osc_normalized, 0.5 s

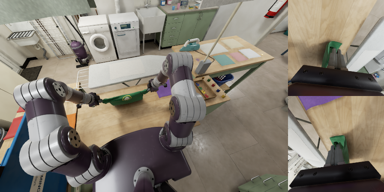R 489 -211 976, 37 24 -90, -93 10 -36, 4. L 492 200 976, 37 -24 -90, 93 10 36, 3. Base. Camera 11 -21 1646, 53 -16 -83, -29 -96 0

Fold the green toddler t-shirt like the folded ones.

[-0.398, -0.002, -0.305, 0.003, 0.149, 0.045, 1.00, -0.399, -0.001, -0.301, -0.005, 0.159, -0.043, 0.96, 0.000, 0.000, 0.000]
